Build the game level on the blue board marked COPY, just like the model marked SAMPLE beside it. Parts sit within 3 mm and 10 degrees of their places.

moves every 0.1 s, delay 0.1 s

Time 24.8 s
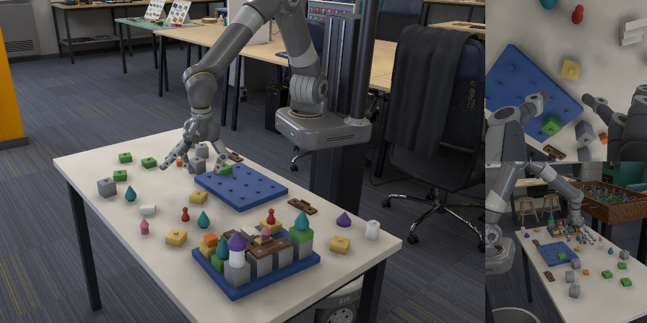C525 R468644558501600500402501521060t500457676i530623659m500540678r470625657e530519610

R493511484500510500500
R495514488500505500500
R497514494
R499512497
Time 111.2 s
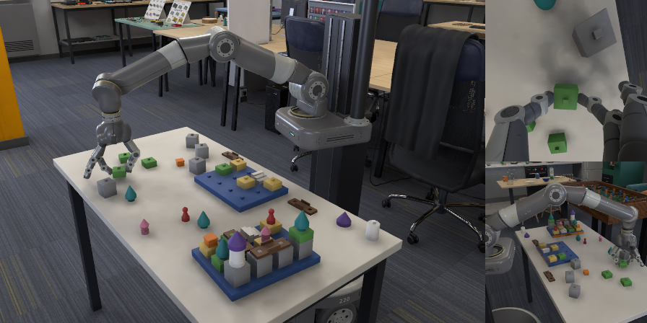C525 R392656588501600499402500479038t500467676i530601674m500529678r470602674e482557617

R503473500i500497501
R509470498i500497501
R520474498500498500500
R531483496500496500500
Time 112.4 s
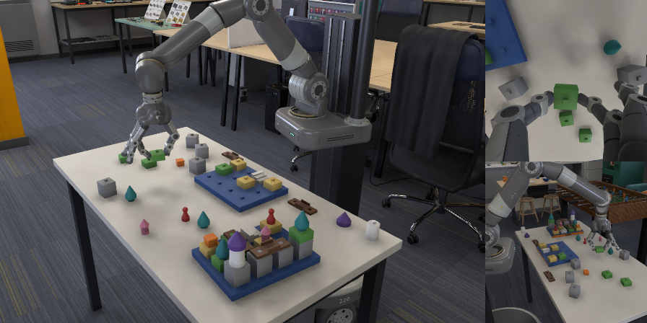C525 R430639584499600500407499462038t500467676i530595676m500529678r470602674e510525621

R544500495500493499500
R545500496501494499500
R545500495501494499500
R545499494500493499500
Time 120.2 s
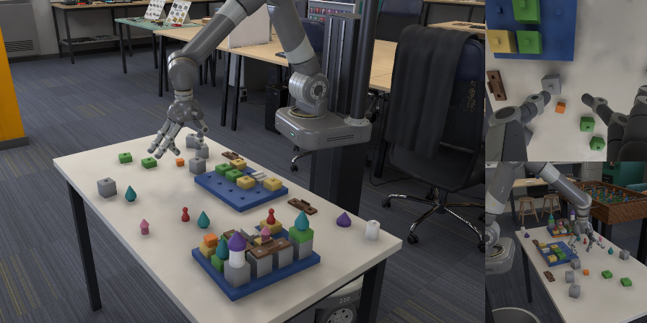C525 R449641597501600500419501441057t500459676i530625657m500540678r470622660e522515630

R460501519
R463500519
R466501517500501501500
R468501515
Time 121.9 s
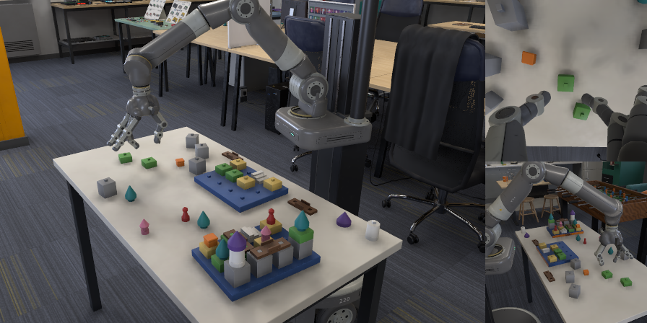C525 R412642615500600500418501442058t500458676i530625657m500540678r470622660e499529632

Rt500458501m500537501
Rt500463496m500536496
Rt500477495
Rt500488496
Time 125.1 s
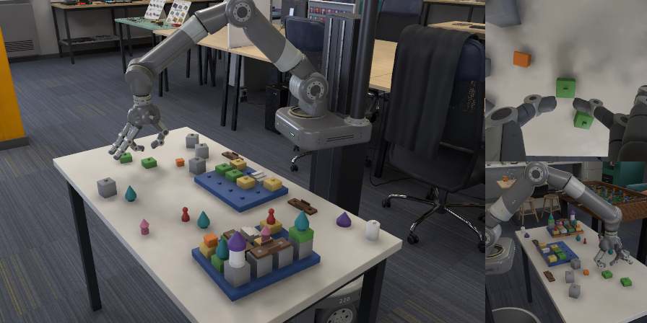C525 R412650615500600500418500442026t500472658i530625657m500521660r470621660e496532632

R500504499t500503499i500499501m500496499r500503497
R500505499t500502500i500502499m500502501r500504496
R500507500m500499500r500501499
R500507500500501500500t500502501m500503501r500502499
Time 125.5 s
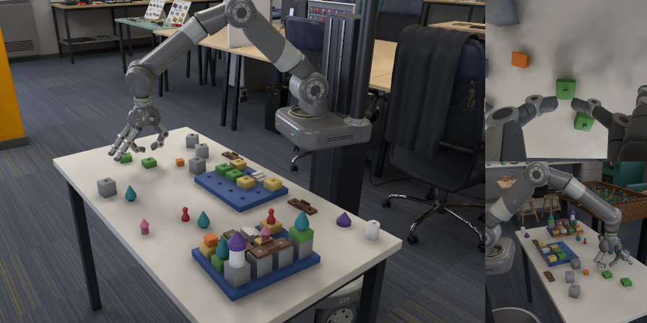C525 R413652614500600500419501442020t500475657i530625657m500518659r470623658e496533631

R500507500
R500507500i500501499
R500507501t500501500
R500506501
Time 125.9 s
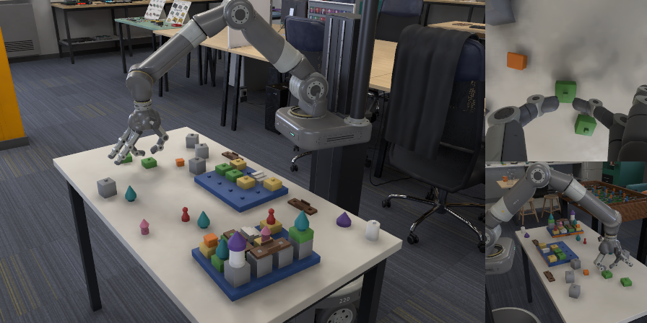C525 R413656614500600500418501443021t500476658i530624658m500521660r470624658e495534631

R500505500
R500503500i500502498
hold
hold
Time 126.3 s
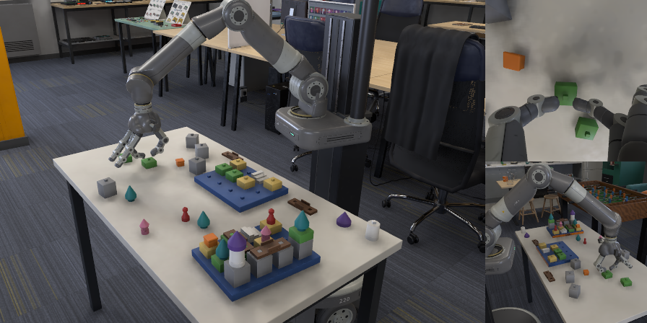C525 R412658614501600500418501443021t500477658i530623658m500521660r470624658e494535631

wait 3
R500501500
R500502501
R500503501
R500503500
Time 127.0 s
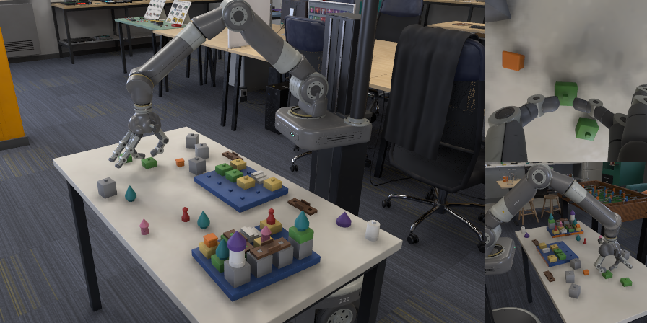C525 R412658615500600500418501443021t500477658i530623659m500521660r470624658e494535631

R500503500
R500503500
R500503500
R500503500
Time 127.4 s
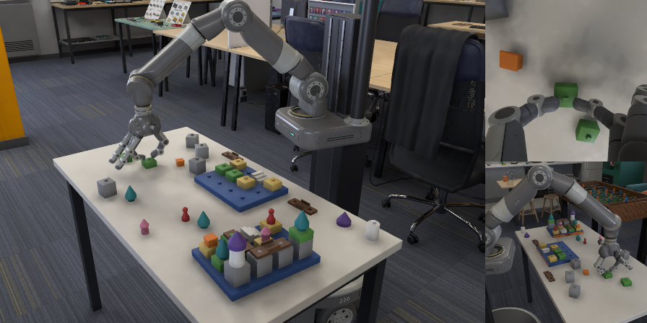C525 R412660615500600500418501443021t500477658i530623659m500521660r470624658e493536631

R500502500
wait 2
Rt500503500i500502498m500497500
Rt500505500m500495500
Rm500495500
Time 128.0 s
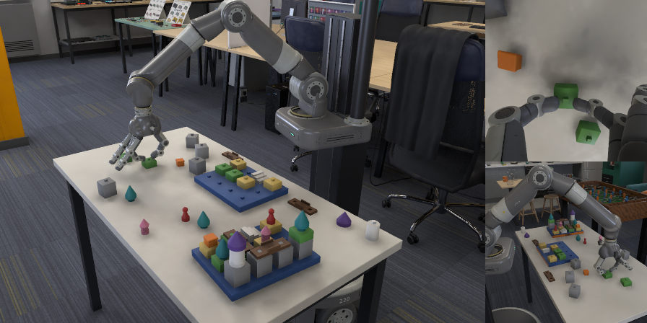C525 R412661615500600500418501443020t500477658i530623659m500521660r470624658e493536631

Rt500504500m500495500
Rt500503500m500495500
Rt500503500m500495500
Rt500504500m500495500
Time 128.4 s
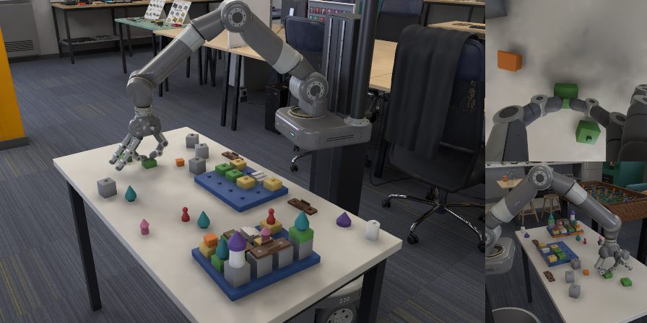C525 R412661615500600500418501443009t500482658i530622660m500514660r470624658e493536631

Rt500504500m500495500
Rt500500499m500499499
R500501500t500501498i500501499m500497498r500499500
Rt500502498i500498502m500495497r500496503
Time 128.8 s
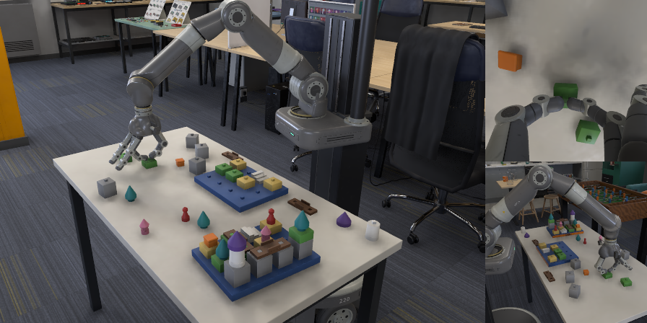C525 R412660615500600500418500443004t500484658i530622660m500511660r470623658e493536631

Ri500495504r500494505
R500501500t500503499i500495504r500496503
Ri500496503r500498501
Ri500498501m500495498r500499500
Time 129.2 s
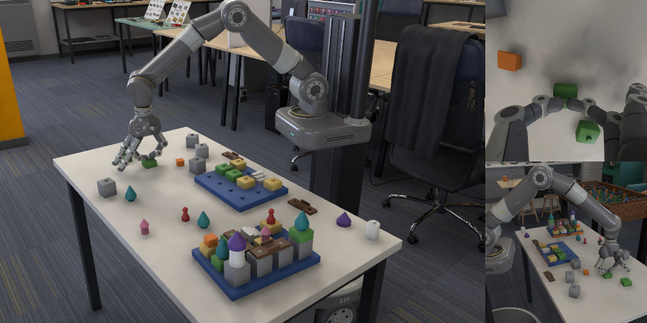C525 R412661615500600500418500443003t500484658i530614666m500510660r470613667e493536631

Ri500498501r500499500
Ri500498501r500501499
Rt500503498r500502499
Ri500502499r500503498
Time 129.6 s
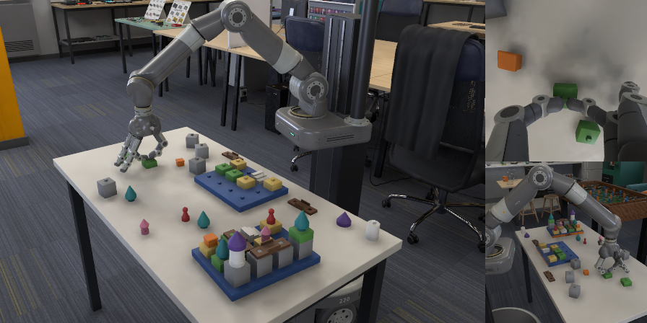C525 R412660615500600500418500443003t500484658i530606672m500510660r470605672e493536631

R500501500
hold
hold
hold
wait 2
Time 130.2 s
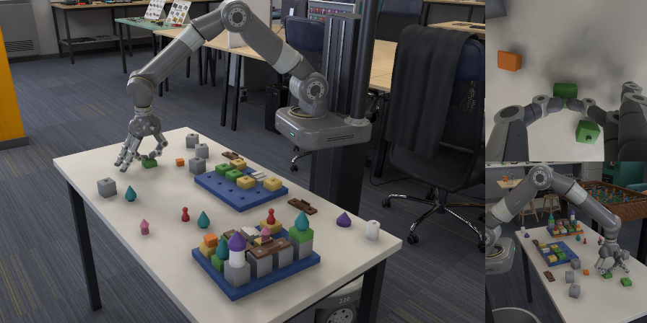C525 R412661615500600500418500443003t500484658i530608671m500510660r470606672e493536631

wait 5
R500499500
R500497500
R500495500
R500493500
R500493500t500504499m500494497r500502498
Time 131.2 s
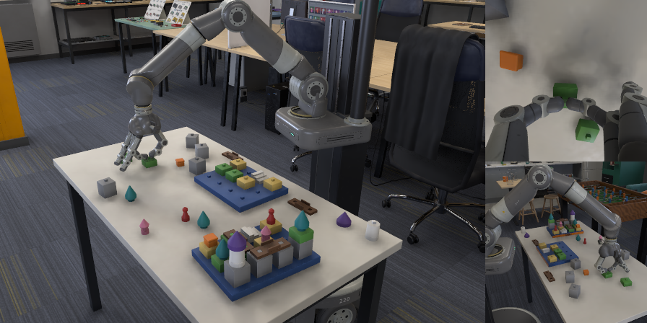C525 R412659615500600500418500443003t500484658i530608671m500510660r470606672e493536631

R500493500
hold
hold
hold
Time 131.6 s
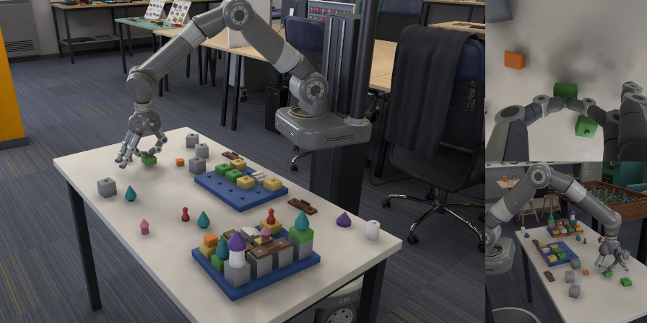C525 R412657615500600500418500443002t500484658i530608671m500510660r470602674e494534631

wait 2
R500496500
R500491500
R500487500499500500500
R501486499
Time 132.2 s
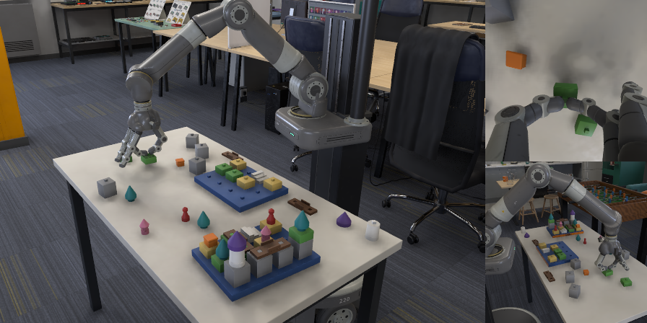C525 R412655615500600500418500443002t500484658i530608671m500510660r470602674e495534631

R501483499
R503481498
R508481498
R513482497
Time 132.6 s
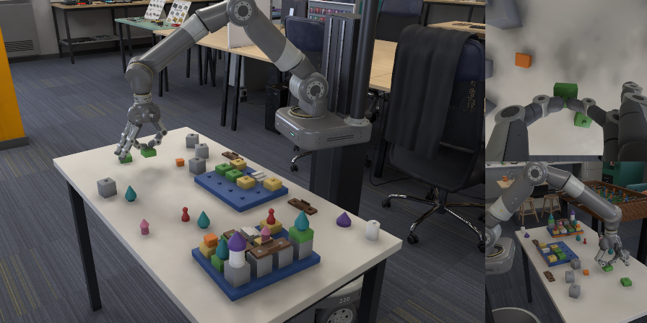C525 R413648614500600499418500443002t500484658i530608671m500510660r470602674e498531632

R520487494
R525492492
R530496490500499499500
R533498489
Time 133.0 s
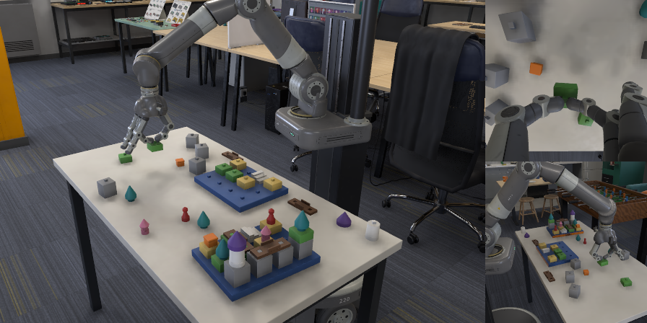C525 R421642612500600499418500443002t500484658i530608671m500510660r470602674e505524632

R535499490
R536499489
R536499490
R536500490501499499500
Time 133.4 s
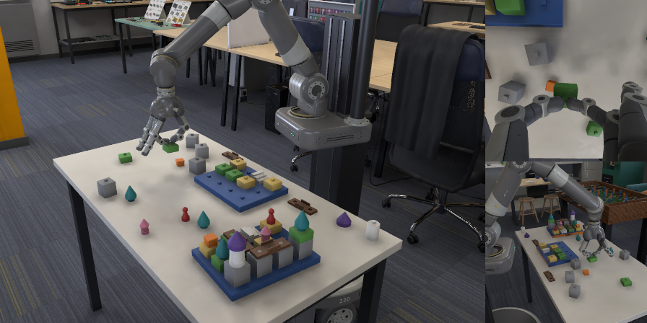C525 R437642607500600499419500442002t500484658i530608671m500510660r470602674e515518632

R536501490
R536501489
R535501489
R535501489500499500500
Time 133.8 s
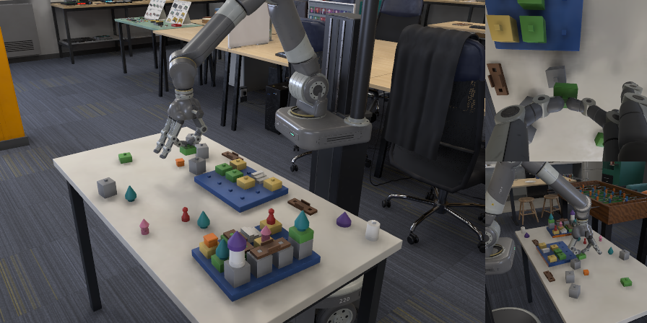C525 R453642603501600500419501441002t500484658i530608671m500510660r470602674e525513633

R535500489
R536499489
R536500490500499499500
R535500490
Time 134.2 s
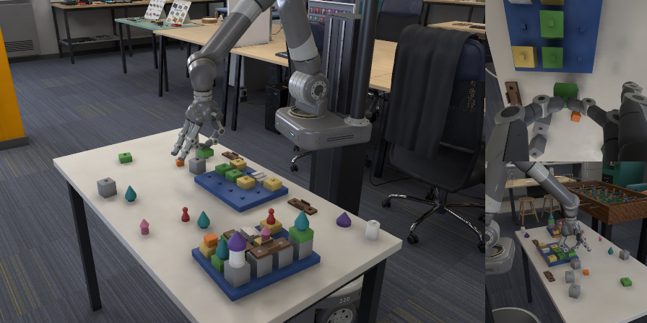C525 R468642598500600500420500441002t500484658i530608671m500510660r470602674e535509634

R535499489
R535499489
R533499490
R531499490500499499500
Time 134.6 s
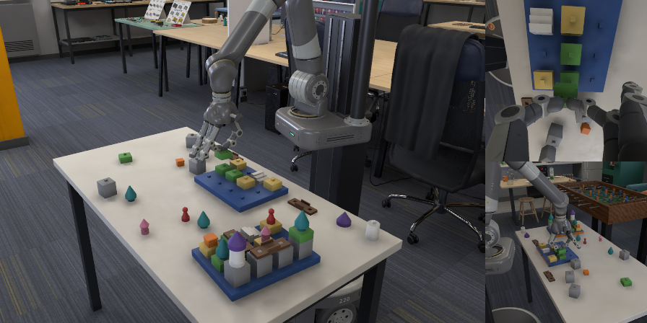C525 R484642593500600500420500440002t500484658i530608671m500510660r470602674e544507636

R529500491
R527502492
R523505493
R519509494
